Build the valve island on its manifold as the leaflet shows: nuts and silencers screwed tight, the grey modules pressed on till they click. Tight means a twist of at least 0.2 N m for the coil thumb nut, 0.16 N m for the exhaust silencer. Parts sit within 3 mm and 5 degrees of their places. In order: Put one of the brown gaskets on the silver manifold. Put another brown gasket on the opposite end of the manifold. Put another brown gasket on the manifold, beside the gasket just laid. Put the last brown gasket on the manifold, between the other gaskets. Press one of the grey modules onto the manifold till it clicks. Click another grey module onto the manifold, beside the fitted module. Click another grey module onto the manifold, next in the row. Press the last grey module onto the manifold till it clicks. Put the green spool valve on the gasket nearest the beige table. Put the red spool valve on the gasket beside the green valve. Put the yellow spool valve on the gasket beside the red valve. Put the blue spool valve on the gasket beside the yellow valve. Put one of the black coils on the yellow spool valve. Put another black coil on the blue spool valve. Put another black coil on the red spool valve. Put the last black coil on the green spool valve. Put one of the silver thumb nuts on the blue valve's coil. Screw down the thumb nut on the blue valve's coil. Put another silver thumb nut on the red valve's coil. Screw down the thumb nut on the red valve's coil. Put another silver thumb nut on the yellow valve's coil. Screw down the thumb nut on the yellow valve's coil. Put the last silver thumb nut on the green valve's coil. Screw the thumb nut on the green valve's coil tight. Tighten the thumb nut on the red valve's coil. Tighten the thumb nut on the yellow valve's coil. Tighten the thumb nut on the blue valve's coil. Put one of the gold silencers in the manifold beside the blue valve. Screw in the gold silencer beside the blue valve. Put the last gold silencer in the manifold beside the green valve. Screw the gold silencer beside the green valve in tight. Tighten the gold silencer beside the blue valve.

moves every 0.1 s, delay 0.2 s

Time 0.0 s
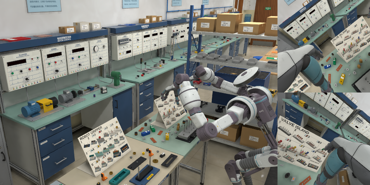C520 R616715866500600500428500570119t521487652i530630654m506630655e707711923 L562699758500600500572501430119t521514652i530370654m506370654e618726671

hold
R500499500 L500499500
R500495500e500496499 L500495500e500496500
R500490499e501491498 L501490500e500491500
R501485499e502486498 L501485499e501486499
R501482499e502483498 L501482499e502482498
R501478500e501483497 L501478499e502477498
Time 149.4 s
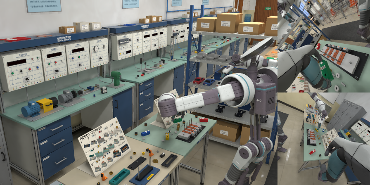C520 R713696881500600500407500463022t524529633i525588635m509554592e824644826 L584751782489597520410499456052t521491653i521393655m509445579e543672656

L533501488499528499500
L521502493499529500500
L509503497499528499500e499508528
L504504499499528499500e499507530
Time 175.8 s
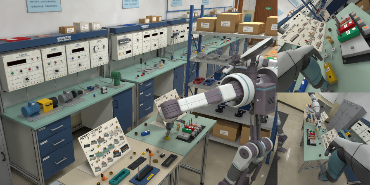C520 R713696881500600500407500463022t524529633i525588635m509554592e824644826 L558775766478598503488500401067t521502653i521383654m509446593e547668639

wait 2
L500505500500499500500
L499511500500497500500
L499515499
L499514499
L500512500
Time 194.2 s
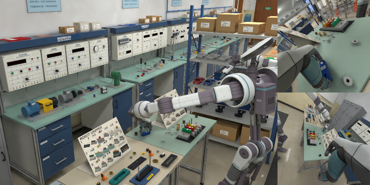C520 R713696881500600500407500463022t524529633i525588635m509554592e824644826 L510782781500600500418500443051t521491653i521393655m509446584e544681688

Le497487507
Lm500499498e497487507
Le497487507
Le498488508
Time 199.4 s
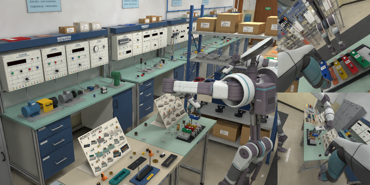C520 R713696881500600500407500463022t524529633i525588635m509554592e824644826 L624755808500600503417498556052t521491653i521393655m509445579e555660735

L500501500
L500503500
L500504500
L500505500
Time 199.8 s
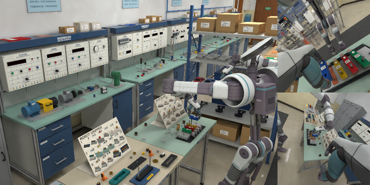C520 R713696881500600500407500463022t524529633i525588635m509554592e824644826 L624756808500600503417498556052t521491653i521393655m509445579e555660735

L500505500
L500506500
L500506500
L500506500
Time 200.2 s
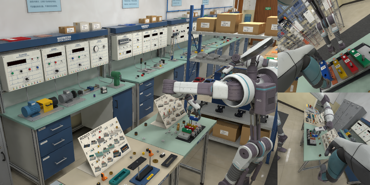C520 R713696881500600500407500463022t524529633i525588635m509554592e824644826 L624758808500600503417498556052t521491653i521393655m509445579e555662735

L500505500e502500502
L500505500e502500502
L500505500e501501502
L501506499
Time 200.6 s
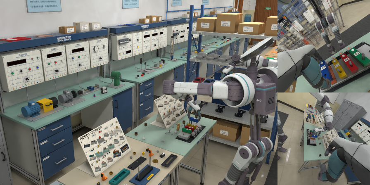C520 R713696881500600500407500463022t524529633i525588635m509554592e824644826 L624761808500600503417498556052t521491653i521393655m509445579e556663736

L500506500
L500504500
L500505499
L500505500
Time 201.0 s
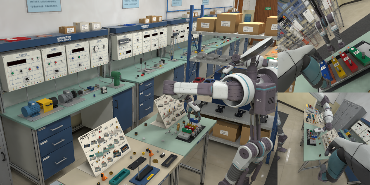C520 R713696881500600500407500463022t524529633i525588635m509554592e824644826 L624764808500600503417498556052t521491653i521393655m509445579e556664736

L500505500
L500506500
L500506500
L500506500
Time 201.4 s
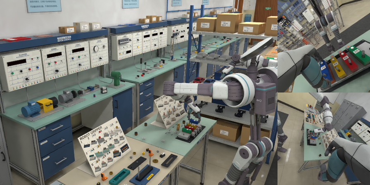C520 R713696881500600500407500463022t524529633i525588635m509554592e824644826 L624766808500600503417498556052t521491653i521393655m509445579e556665737

L500505500
L500504500
L500504500
L500503500
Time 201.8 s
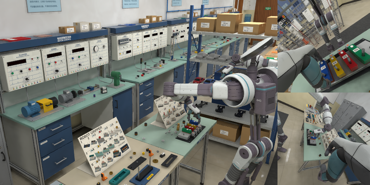C520 R713696881500600500407500463022t524529633i525588635m509554592e824644826 L624769808500600503417499556052t521491653i521393655m509445579e557667737

L500503500e501499502
L500503500e501499502
L500503500e501500501
L500503499
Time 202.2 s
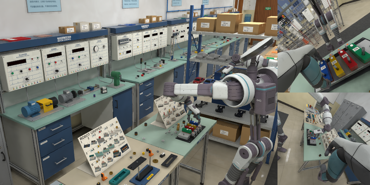C520 R713696881500600500407500463022t524529633i525588635m509554592e824644826 L624770808500600503417498556052t521491653i521393655m509445579e557668737

L500503499
L500503500
L500502500
L500501500
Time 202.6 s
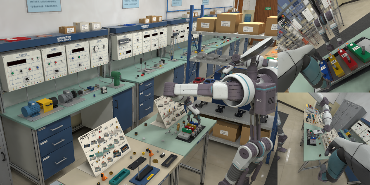C520 R713696881500600500407500463022t524529633i525588635m509554592e824644826 L625772808500600503417498556052t521491653i521393655m509445579e557668737

L500501500
L500502500
hold
L500502499
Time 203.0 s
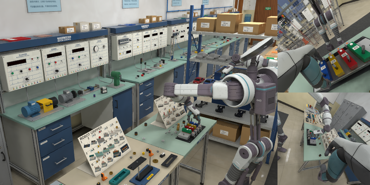C520 R713696881500600500407500463022t524529633i525588635m509554592e824644826 L625772808500600503417498556052t521491653i521393655m509445579e558669738

L500500500
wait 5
L500499499
Lt502480499i502519499
L500499500t501493500i501506500
Lt500501500i500499500
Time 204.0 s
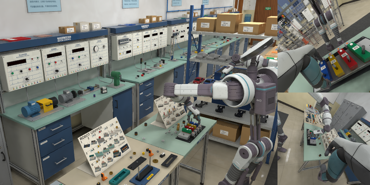C520 R713696881500600500407500463022t524529633i525588635m509554592e824644826 L625772808501600503417499556052t521492653i521393655m509445579e558669737

hold
Lt500501500
Li500499500
Lt500502500i500497500
Lt500504500i500495500m500501504
Lm500500507
Lt500502500i500499500m500500507
Lm500500508
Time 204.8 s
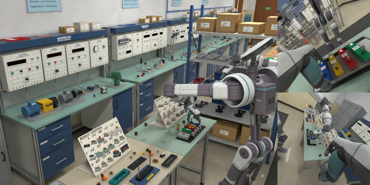C520 R713696881500600500407500463022t524529633i525588635m509554592e824644826 L625772808500600503417498556058t521496653i521388655m509445580e558669737

L500498500m500500507
L500495500
L500492500
L499489501
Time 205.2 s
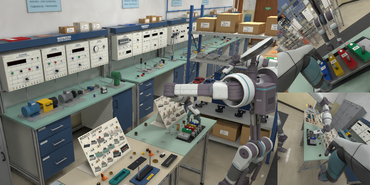C520 R713696881500600500407500463022t524529633i525588635m509554592e824644826 L625772808500600503417498556061t521498653i521387655m509446590e558669737

L497482505
L494476511e500487503
L489475518e502486507
L486478523e505489510
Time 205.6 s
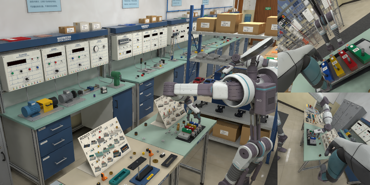C520 R713696881500600500407500463022t524529633i525588635m509554592e824644826 L624765809500600504417498556061t521498653i521387655m509445592e557665737

L487483521e505494510
L491486516e503494507
L496493508
hold
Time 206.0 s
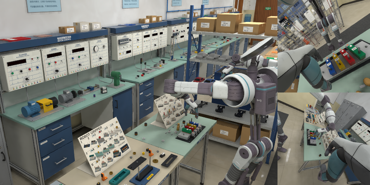C520 R713696881500600500407500463022t524529633i525588635m509554592e824644826 L619756818501600503417499556061t521498653i521387655m509445592e558661740

hold
hold
hold
Lt500501500i502497500m499500505
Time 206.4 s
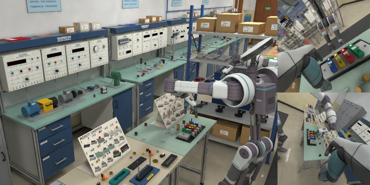C520 R713695881500600500407500463022t524529633i525588635m509554592e824644826 L618755819500600503417498556061t521498653i521387655m509445592e558661741

Lt500506500i505492500m499498525
Lt501512500i507488500m498473550
Lt501514499i509490500m500434553
Li507495500m502437533
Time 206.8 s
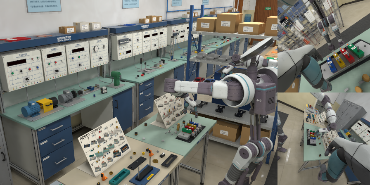C520 R713696881500600500407500463022t524529633i525588635m509554592e824644826 L618755819500600503417498556068t521502653i525381655m508446610e558661741

Li505495499m503454510
Lm501480500
hold
hold
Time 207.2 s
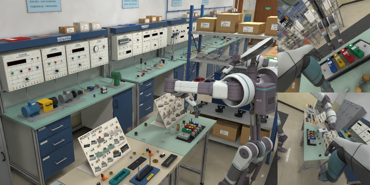C520 R713696881500600500407500463022t524529633i525588635m509554592e824644826 L618755819500600503417498556119t522513652i533371654m509376655e558661741

L495500509500496500500t500494501i500502501m500502500
L490501518499491500500t500491501i500505501m500506500
L487509523499485500500t499489501i500508501m500509500
L487518524499479500500t499489500i500509500m500510500e504511503
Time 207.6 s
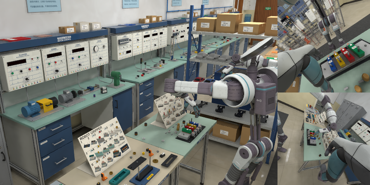C520 R713695881500600500407500463022t524529633i525588635m509554592e824644826 L616755822500600503414499551114t522508653i534373654m509373654e559662742

L487525523499476500500t500489500i500510500m500510500e503513502
L487527523499477500500t500489500i500510500m500511500e504515502
L488531520499482500500t500490500i500510500m500511500e506520504
L489530519500487500500t500489500i500510500m500511500e508519505
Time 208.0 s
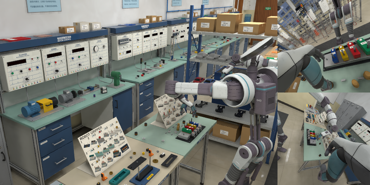C520 R713695881500600500407500463022t524529633i525588635m509554592e824644826 L611763831500600500403500526091t521495653i534384655m509384654e561666743

L492525515501492501500t500489500i500511500m500511500
L495519510t500490500i500511500m500511500
L498510505t500491500i500511500m500511500
L499504501501500500500t500493500i500511500m500505500
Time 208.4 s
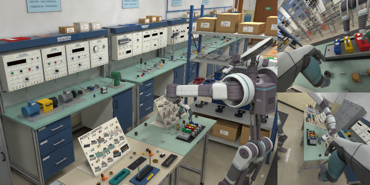C520 R713696881500600500407500463022t524529633i525588635m509554592e824644826 L608774838500600499400500509063t521482653i534398655m509399655e564674746

L500500500t500499500i500505500m500505500
Lt500498500i500504500m500504500
Lm500502500
Lt501490498i499506499m500505499
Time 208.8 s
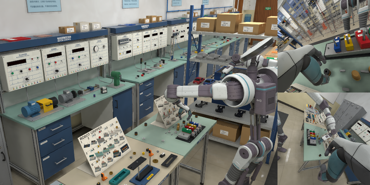C520 R713696881500600500407500463022t524529633i525588635m509554592e824644826 L607776839500600500400500509047t521476653i534409655m509408655e565676746

Lt500499500i500501500m501501500
Li500499500
hold
Lm500499500
L500501500
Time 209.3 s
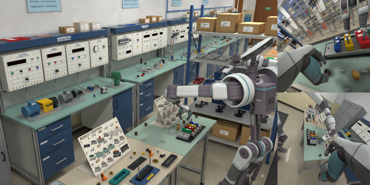C520 R713696881500600500407500463022t524529633i525588635m509554592e824644826 L607776839500600500400500509042t521473653i533410655m509411654e565676746

L499506501
L499511503500499500500
L500515502
L500514501
L500512500e505504504
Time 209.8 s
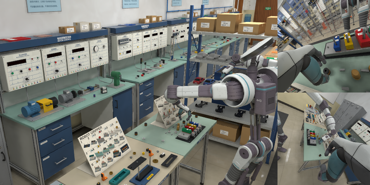C520 R713696881500600500407500463022t524529633i525588635m509554592e824644826 L607778839500600500400500508043t521473653i533410655m509410654e566677747

L500510500e504503504
L500505500
L500504499
hold
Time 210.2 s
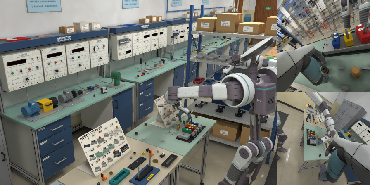C520 R713695881500600500407500463022t524529633i525588635m509554592e824644826 L607783840500600500400500508043t521473653i533410655m509410654e568680748

Lt500498500i500502500m500502500
Lt500495500i500505500m500505500
Lt500495500
Lt500495500i500505500m500505500
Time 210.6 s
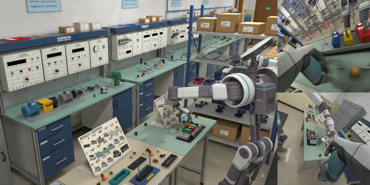C520 R713696881500600500407500463022t524529633i525588635m509554592e824644826 L607784839500600500400500508042t521473653i533411655m509410654e568680748

Lt500496500i500505500m500505500
Lt500496500i500505500m500505500
Lt500496500i500505500m500505500
Lt500496500i500505500m500505500
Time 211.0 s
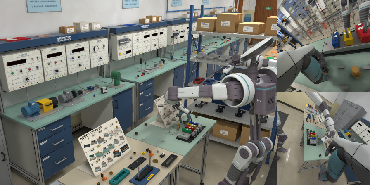C520 R713696881500600500407500463022t524529633i525588635m509554592e824644826 L607784839500600500400500508029t522467653i533417655m509417654e568680748

Lt500496500i500505500m500505500
Lt500501500i500501500m500505500
Lt500496499i500502499m500501499
L500500500t501489497i499505498m499503498
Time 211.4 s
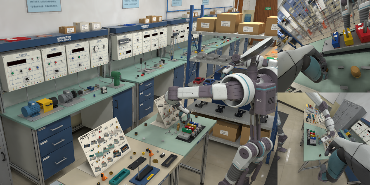C520 R713696881500600500407500463022t524529633i525588635m509554592e824644826 L607784839500600500400500508020t522464654i534423655m509423655e568680748

Lt501485496i499506498m499504498
hold
Li499507498
L500498500m500505498
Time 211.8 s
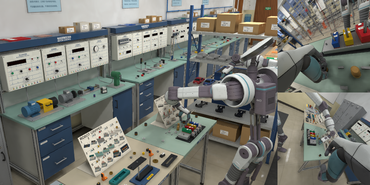C520 R713696881500600500407500463022t524529633i525588635m509554592e824644826 L607784839500600500400500508018t522462653i534423655m509424654e568680748

L500487500500499500500t501488497i499508498
L500472498500497500500
L501457492500495500500t501487497e480471484
L503449483500493500500m500506498e475464475
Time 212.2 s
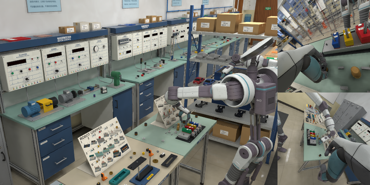C520 R713696881500600500407500463022t524529633i525588635m509554592e824644826 L607781839500600500400500507017t522461653i534423655m509424654e565677746

L504449468500492500500t501486496i498508497e469463462
L506456455499491499500t501484495i498509497m500507497e467467452
L507469446499490499500e469474447
L507479446499491499500e474480447
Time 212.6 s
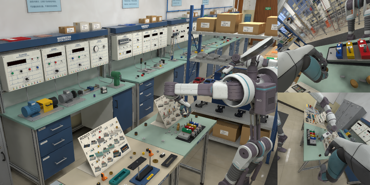C520 R713695882499600500407500463022t524529633i525588635m509554592e824644826 L608762833499600501400499499017t522461653i534423655m509424654e557665737

L506488451500493499500e481486454
L506498458499495498500e487493463
L505504469499497499500
L503506479499498499500
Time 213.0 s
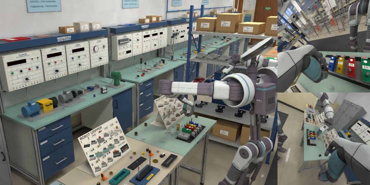C520 R713696881500600500407500463022t524529633i525588635m509554592e824644826 L611753809499600501401499485017t522461653i534423654m509425654e545655712

L502505488
Lt501490497i499507498m500504498
hold
Lt501489497
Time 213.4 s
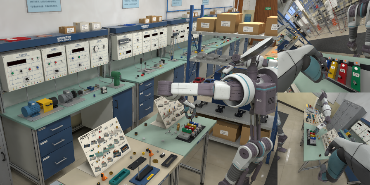C520 R713696881500600500407500463022t524529633i525588635m509554592e824644826 L612755801500600500402500482017t522461653i534423654m509425654e543656707

hold
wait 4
L499501500500500499500
L499502500500500498500
L498504500500500498500
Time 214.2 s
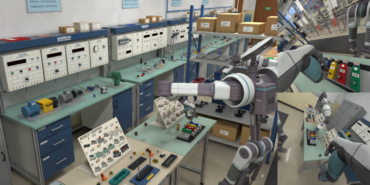C520 R713696881500600500407500463022t524529633i525588635m509554592e824644826 L612755801500600500402500482017t522462653i534423654m509424654e543656707

L498505500
L499506500
L501506500
L501504500
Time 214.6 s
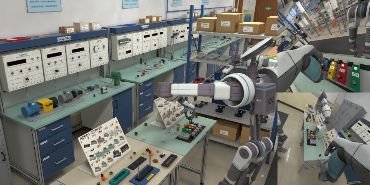C520 R713696881500600500407500463022t524529633i525588635m509554592e824644826 L612756801502600500402502483017t522462653i534423654m509424654e543658707

L500503500
hold
L500502500
L500502500
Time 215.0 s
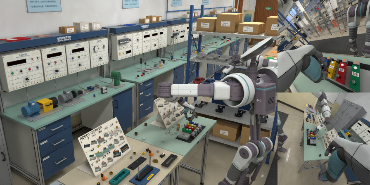C520 R713696881500600500407500463022t524529633i525588635m509554592e824644826 L612758801502600500402502483017t522462653i534423654m509424654e544659707

L500503500
L500504500
L500506500
L500506500
